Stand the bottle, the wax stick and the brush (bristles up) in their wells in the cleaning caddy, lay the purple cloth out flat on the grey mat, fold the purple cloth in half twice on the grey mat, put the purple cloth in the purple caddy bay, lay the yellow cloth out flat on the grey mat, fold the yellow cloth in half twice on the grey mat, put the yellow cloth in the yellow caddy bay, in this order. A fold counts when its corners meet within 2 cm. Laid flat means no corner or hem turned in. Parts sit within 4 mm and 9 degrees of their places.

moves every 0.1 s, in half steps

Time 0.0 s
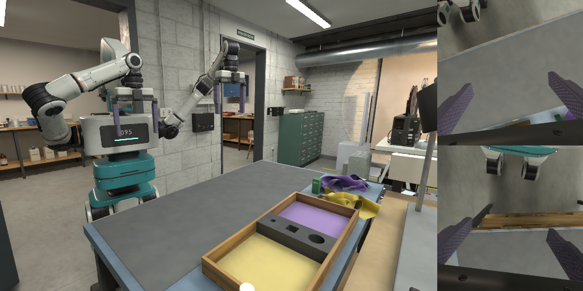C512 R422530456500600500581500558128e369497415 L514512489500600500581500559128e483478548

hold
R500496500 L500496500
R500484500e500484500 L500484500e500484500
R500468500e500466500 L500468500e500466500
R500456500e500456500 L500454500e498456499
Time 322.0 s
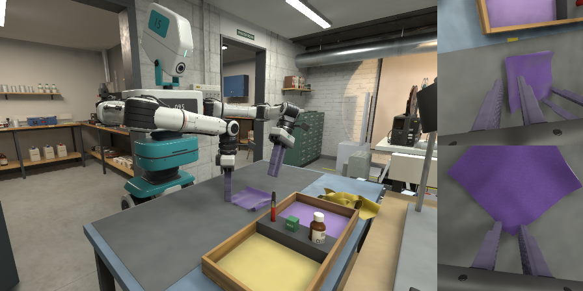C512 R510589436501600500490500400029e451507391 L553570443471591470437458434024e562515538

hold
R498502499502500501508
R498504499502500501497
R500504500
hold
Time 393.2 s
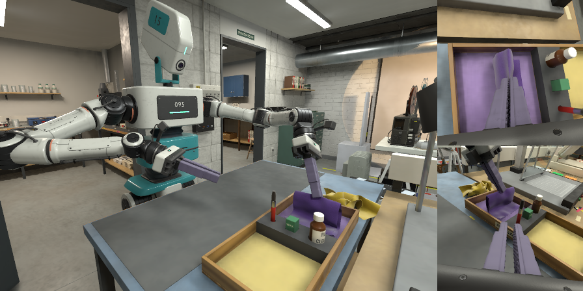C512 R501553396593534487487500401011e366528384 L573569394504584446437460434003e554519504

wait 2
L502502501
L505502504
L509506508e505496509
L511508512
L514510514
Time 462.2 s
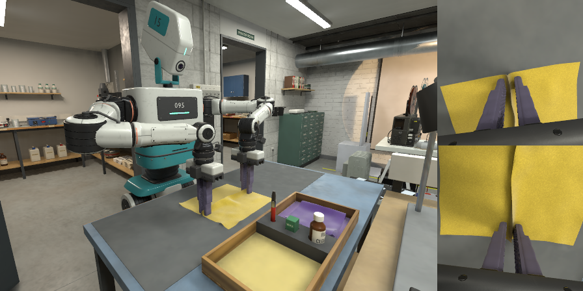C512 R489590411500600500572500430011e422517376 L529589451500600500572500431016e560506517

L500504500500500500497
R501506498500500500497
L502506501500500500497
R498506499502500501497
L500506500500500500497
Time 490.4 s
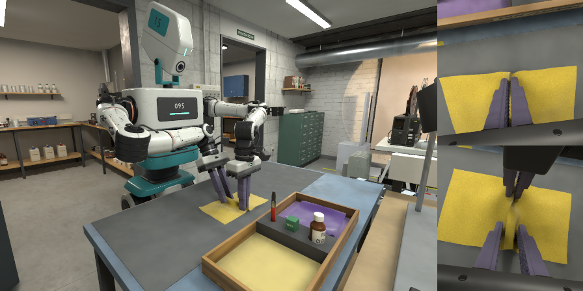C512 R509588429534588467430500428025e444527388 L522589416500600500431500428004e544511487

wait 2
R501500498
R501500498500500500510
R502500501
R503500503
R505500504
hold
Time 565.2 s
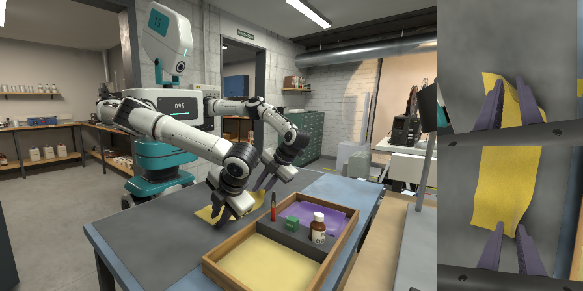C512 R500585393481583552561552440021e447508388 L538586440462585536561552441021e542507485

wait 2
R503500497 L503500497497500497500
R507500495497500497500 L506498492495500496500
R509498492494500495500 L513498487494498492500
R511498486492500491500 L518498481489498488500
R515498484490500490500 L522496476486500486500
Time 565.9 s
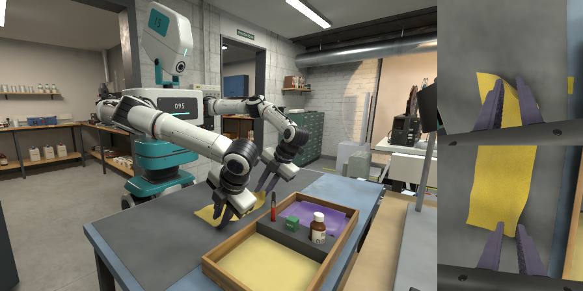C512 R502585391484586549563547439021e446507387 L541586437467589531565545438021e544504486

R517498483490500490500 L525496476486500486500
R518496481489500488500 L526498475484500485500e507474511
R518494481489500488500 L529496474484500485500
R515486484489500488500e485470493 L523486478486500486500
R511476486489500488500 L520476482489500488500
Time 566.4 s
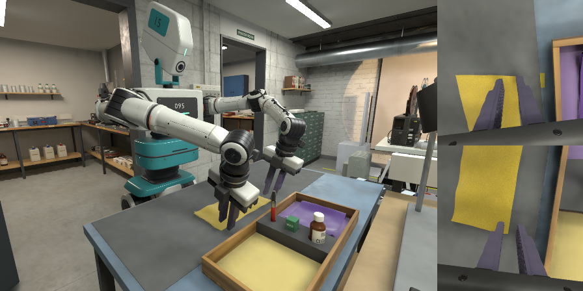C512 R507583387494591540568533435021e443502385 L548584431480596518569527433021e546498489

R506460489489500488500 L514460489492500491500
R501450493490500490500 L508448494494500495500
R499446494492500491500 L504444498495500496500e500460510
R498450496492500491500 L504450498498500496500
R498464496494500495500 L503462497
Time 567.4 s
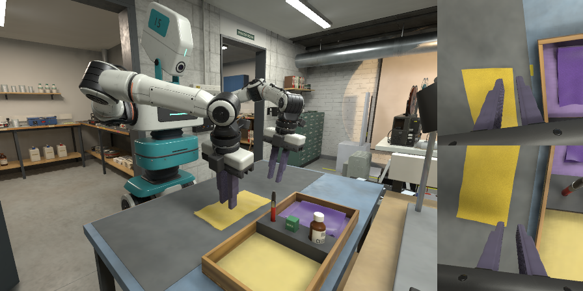C512 R507568384504595530571518432021e433488382 L550568429487598512571518432021e546487494

R497502500501502498540 L498500499500502500540
R492502501502502494540 L496500499500508500540
R484500500505502491540 L493500497499514502540
R479502501507504488540 L489498494497520500540
R473504501510506482534 L488498493496526499540
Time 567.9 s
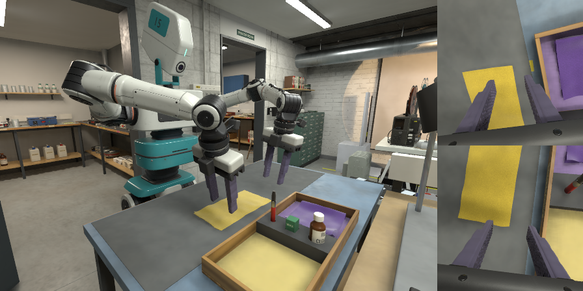C512 R503568384513593533570515430061e425488379 L549567428488599512562517423060e546487493

R466502501511508480500 L484498492496530499521
R463500498511508480500 L484498492497530500500e495494493
R464500499512508479500 L482498490497530500500
R464502499514508480500 L484500492496532499500
R463504498512508482500 L484500492496532499500
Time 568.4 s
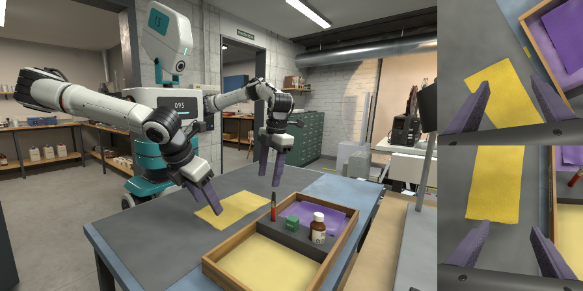C512 R494569384531586540567510427070e402492373 L544567425492599511539514409070e545486492

R463502498511508480500 L486496491496530502500
R463502501512506479500 L484498492496532502500
R462500500512506479500 L482498490496532499500e494494495
R463500498512508482500 L483500489496530499500
R463506501512508482500 L483500489496530499500
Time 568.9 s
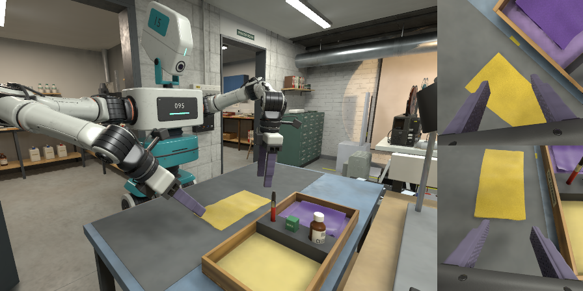C512 R483569384552572546562505422070e381500375 L539567422495599509507510401070e544486491

R466508503511506480500 L482502488497532500500
R467512506511506480500 L480502486496532502500
R468512508512508479500 L479504485494530501500e492498494
R468512508512508479500e454518522 L479504488496530499500
R465514508514506480500 L478504490496532499500
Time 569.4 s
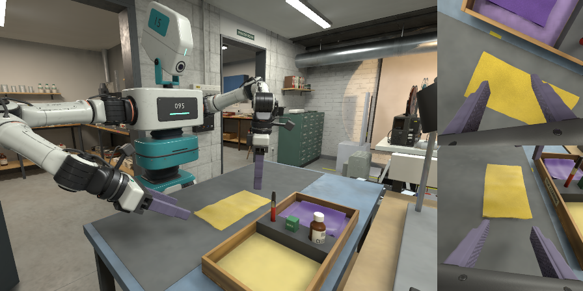C512 R474572385568555549558502418070e365507381 L533567419498600506476506403070e542486489

R467514506514506480500 L477504487494532501500
R467516506511508480500 L476508488497530500500
R465514505511508480500 L477506487497530500500
R462512505511506480500 L479506485496532499500
R465512505511506480500 L480504484494532501500
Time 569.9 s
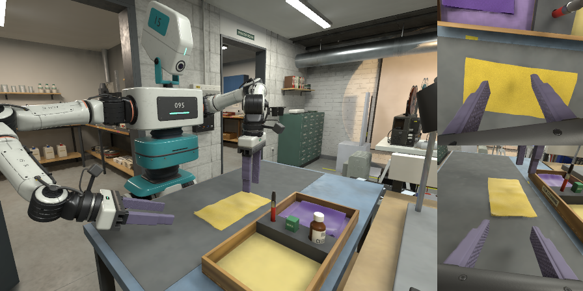C512 R464576387580535549552500415070e357510386 L527569415500600503448502415070e541487486

R467512506511508480500 L481504485496530502500
R471510504510508482500 L482506488497526500500
R475508503507506485500 L484506492497522500500
R483506502506502489500 L489502494497516500500
R490504502505502494500 L494502495498508499500
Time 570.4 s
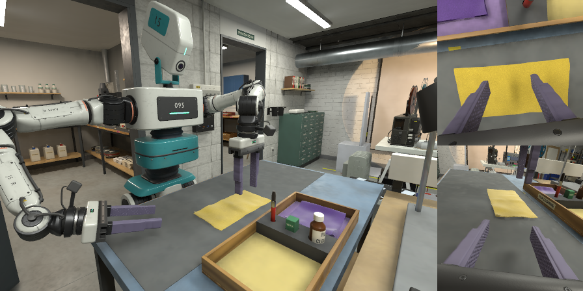C512 R457578388586520546547500412070e355512387 L523570412499600501432500427070e540489485

hold
R499500502
R499500502
hold
R500500500499500502507 L500498500500500500506
R505500504
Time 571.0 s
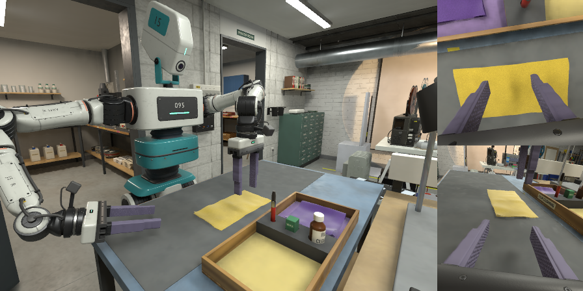C512 R457578388587520546547500412070e355512388 L523570412500600500431500428070e539489484

R509498508498504506500 L500500500
R518498512497508513500 L500502500
R527496517495512519500
R536494522493514525500 L500502500500502500500
R539494524491516526500 L500504500
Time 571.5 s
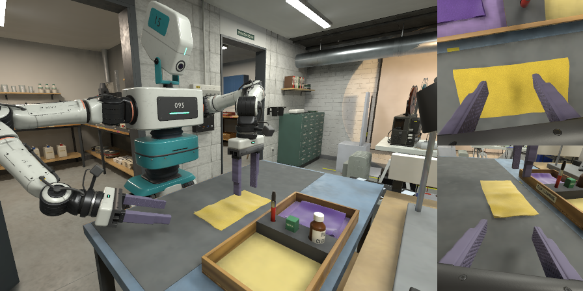C512 R464577393586536536537503407077e350510391 L523571412500600500431500428076e539489484

R538494523493516525500
R535494521494514523500 L499502502
R529496518495514522500 L499502502
R526496516495512519500 L500502500e499494502
R524496515495510516500
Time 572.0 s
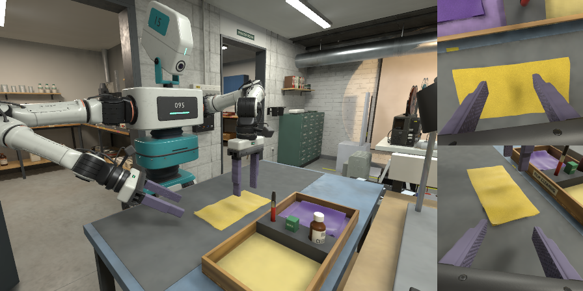C512 R473576398580555523525504403077e350509391 L523571412500600500430500428076e539489484

R524496515496510515500 L500502500
R524494515496510515500 L500502500500502500500
R524496515496512517500 L500502500
R524496515496512517500
R529496518495514519500 L500504500
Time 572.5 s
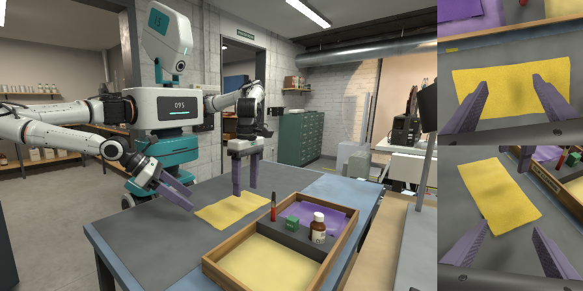C512 R480575403573567512515502401077e358510385 L523572412500600500430500429076e539489484

R534496522495520522500 L500506500
R537498525498526519500e591502455 L500506500
R537504525499530514500 L500508500
R534508525501532511500 L500508500
R533508526505532509500 L500510500499502502500e501498498
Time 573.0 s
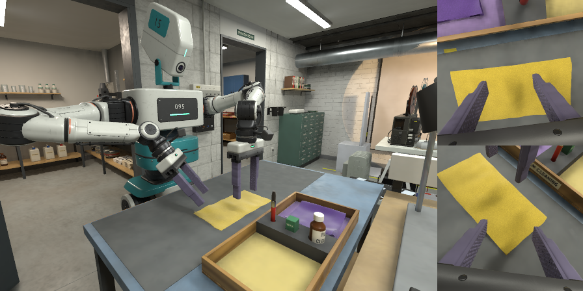C512 R490575410562578494489502401077e382511374 L523574412500600500430500429076e539491484

R531508528504532508500 L499512502
R531510528502534510500 L499512502
R531510528504534508500 L500512500
R531508528504532508500 L500512500
R531510528504532508500 L500512500
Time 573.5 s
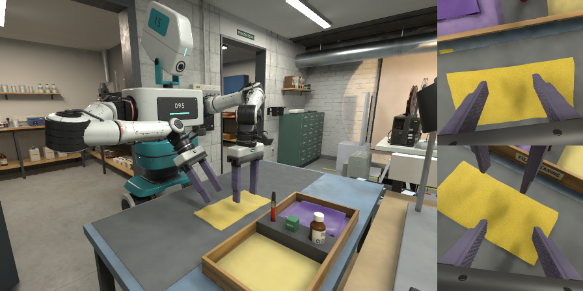C512 R499578418552583479458503409077e413516374 L522577412499600500429500429076e540492484

R531508528504532508500 L500512500
R529508528502532510500 L500512500
R527508530502532510500 L500512500500502500500
R526512529502528507500 L500514500
R524518522503522505500 L500518500
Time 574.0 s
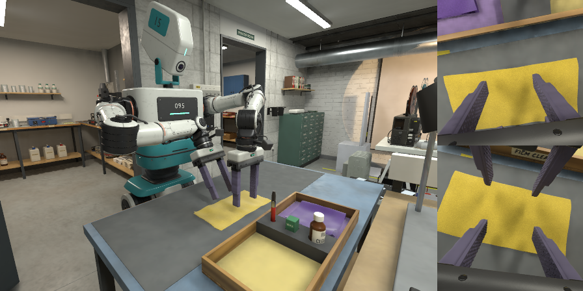C512 R507581426537587468434501425077e439520384 L522581412499600500429500430076e540494484

R518522512502516504500 L497522500
R512524504500510503500 L498526499
R508522499 L498522499
R505516497 L498514499
R501508498e498496499 L500506500
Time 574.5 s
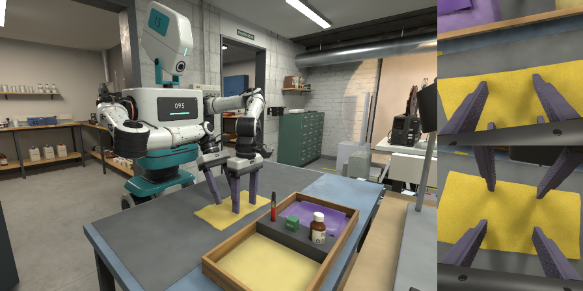C512 R509586426533588466429500430077e444524388 L522586412499600500429500430076e540497483

L500502500
hold
hold
L500500500
R500500500 L500502500
R504502498500502500500 L502506501
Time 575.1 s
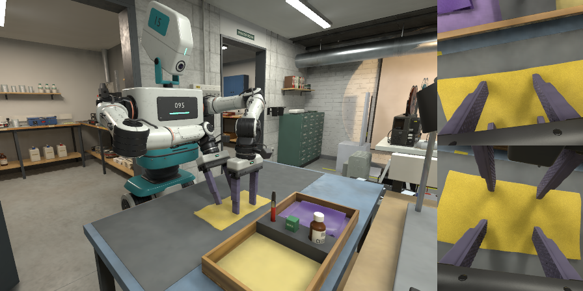C512 R509586426533588466429500430077e444523387 L522587412499600500429500430076e540497483

R505504497501502498500 L503510500
R504506498 L503510500
R503508500 L500510500
R503506500 L500508500
R500506500 L500506500
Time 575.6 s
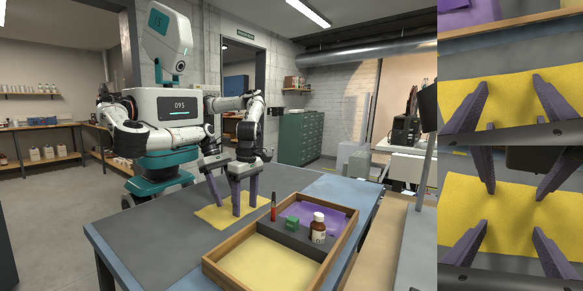C512 R510588426533588467428501430077e444524388 L522589412499600500429500430076e540499482

R497506500 L500504500
R500506500 L499506502
R500506500
R500500500 L500500500
hold
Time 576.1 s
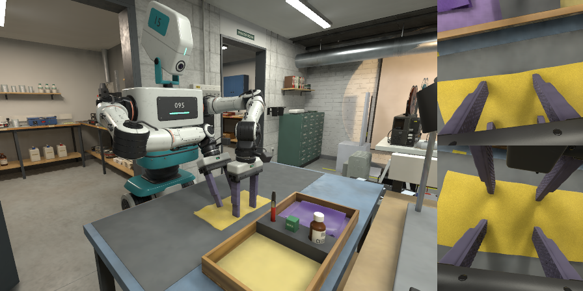C512 R510588426533588466428500430077e444524388 L522589412500600500429500430076e539499482

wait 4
L500502500
R500504500 L500504500
R501506498 L500506500
R503508497 L500508500
hold
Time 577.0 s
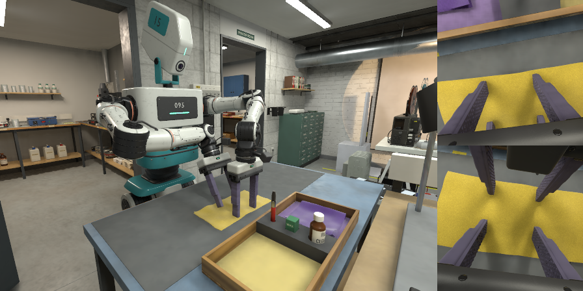C512 R511588426534588466428501430077e444524388 L522589412500600500429500430076e539499482

R501508498502502501500
hold
hold
L500508500
L500510500500500500500
hold
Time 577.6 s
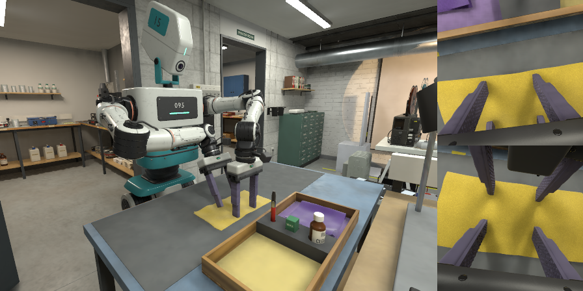C512 R511588426533588466428500431077e444524388 L522589412500600500429500430076e539499482

L500508500
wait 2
R501508498500500500495 L500508500502500501495
hold
L500508500500500500500
hold
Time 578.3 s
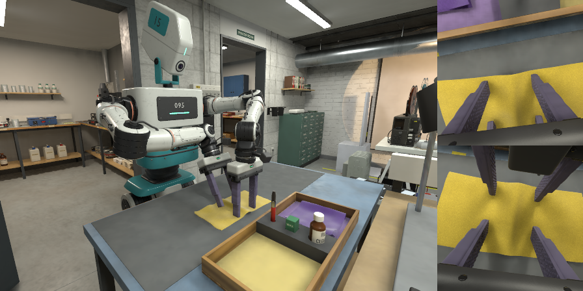C512 R511588425533588466428500431073e444524388 L522589412500600500429500430071e539499482

R498508499502500501495 L502508501500500500495
hold
R500508500502500501497
hold
hold
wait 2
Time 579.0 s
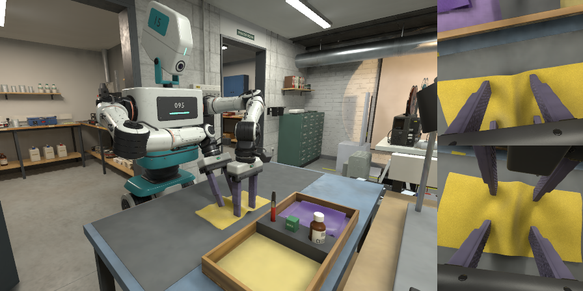C512 R511588425533588466428500431065e444524388 L522589412500600500429500430067e539499482

R500508500500500500495 L500508500500500500495
hold
R500508500502500501495
hold
hold
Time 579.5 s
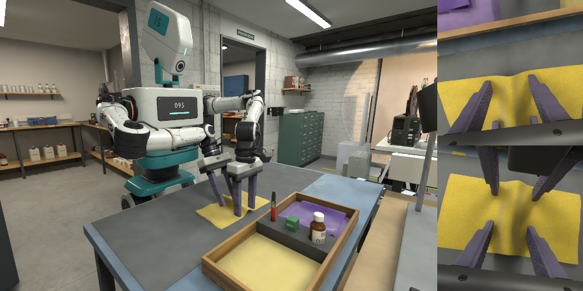C512 R511588425533588466428500431055e444524388 L522589412500600500429500430062e539499482

L500508503502500501495
hold
L500508500500500500497
hold
hold
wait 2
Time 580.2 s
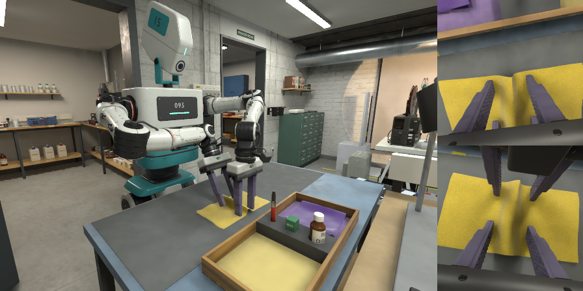C512 R511588425533588466428500431055e444524388 L522589412500600500429500430054e539499482

R498508499502500501495 L500508500502500501495
hold
L500508500500500500495
hold
R500508500500500500495 L500508503500500500497
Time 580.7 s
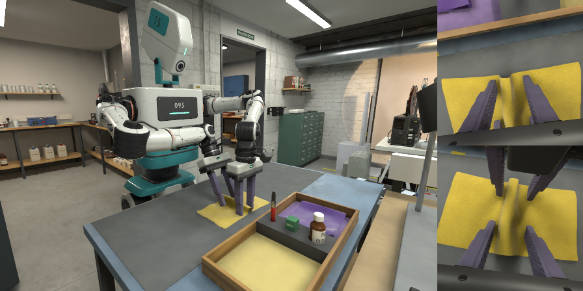C512 R511588425533588466428501431051e444524388 L522589412500600500429500430045e539499482

hold
R500508500502500501497
hold
hold
hold
L500508500502500501505
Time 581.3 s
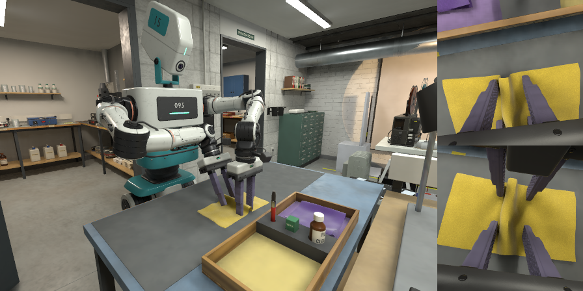C512 R511588425533588466428501431043e444524388 L522589412500600500429500430042e539499482

R500508500502500501495 L500508500502500501495
hold
R500508500500500500495
L499508502500500500495
R500508500502500501497 L499508502500500500495
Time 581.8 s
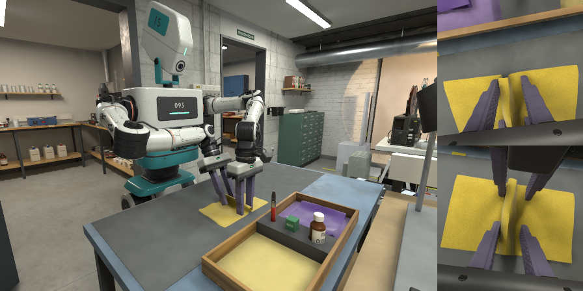C512 R511588425534588466428501431034e444524388 L522589412500600501429500430037e539499482

hold
hold
L502508501500500500495
hold
L502508501502500501497
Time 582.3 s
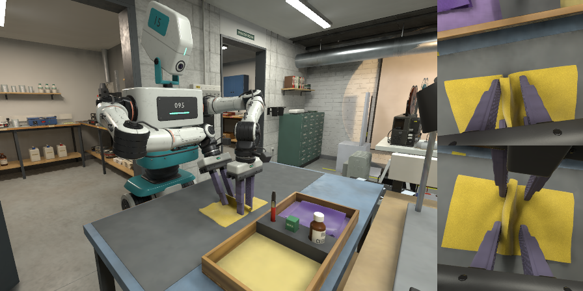C512 R511588425533588466428501431031e444524388 L522589412500600500429500430033e539499482

R498508499502500501505 L500508500502500501490
L500508500500500500490
L500508500500500500504
hold
R498508499499500502496
